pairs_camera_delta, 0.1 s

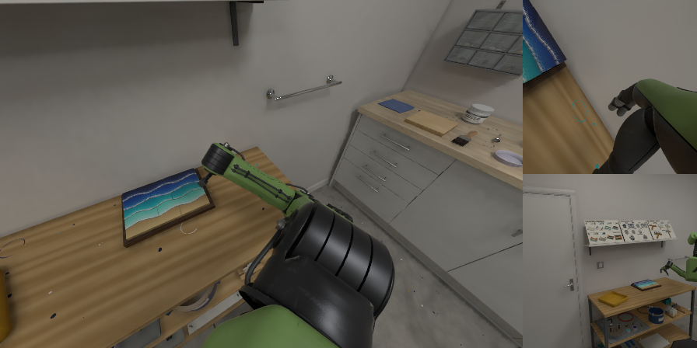R -130 -34 680, 30 34 89, -59 -67 45, 96, tips 15 -10 123, 24 104 125, 6 104 125, -10 40 66. Base. Head -57 46. Camera 1462, 0 -70 -72

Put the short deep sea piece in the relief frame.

position x=+8 y=+0 z=-3 rotation rx=+1.0 ry=+0.7 rz=-1.4 thumb thumb_x=+0 thumb_y=+0 thumb_z=+0 index index_x=+0 index_y=+0 index_z=+0 middle middle_x=+0 middle_y=+0 middle_z=+0 ring ring_x=+0 ring_y=+1 ring_z=-1 | base forward=+0 left=+0 turn_left=+0.0
